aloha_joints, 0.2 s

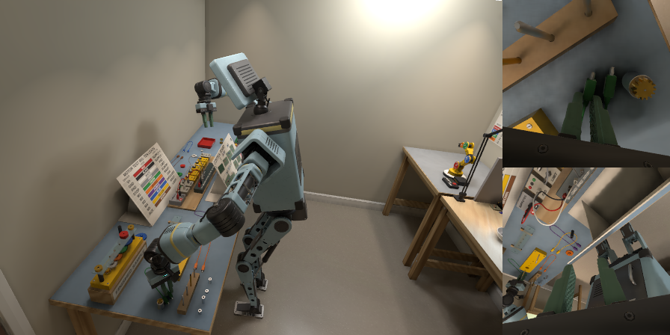R joints 123 51 -86 110 129 -92 -82, 371 -173 407, -27 33 -91, -57 -81 -12, 30. L joints 55 85 -76 86 87 -59 -41, 292 603 15, -13 1 -99, 68 73 -9, 11. Torso joints 476. Base. Camera -75 1257 995, 11 -86 -49, -98 -17 8
[0.956, 1.478, -1.329, 1.509, 1.524, -1.034, -0.712, 0.10, 2.150, 0.885, -1.494, 1.928, 2.248, -1.604, -1.423, 0.27, 0.476, 0.000, 0.000, 0.000]

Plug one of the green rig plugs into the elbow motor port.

[0.951, 1.485, -1.332, 1.526, 1.520, -1.028, -0.700, 0.00, 2.150, 0.885, -1.494, 1.928, 2.248, -1.604, -1.423, 0.27, 0.476, 0.000, 0.000, 0.000]
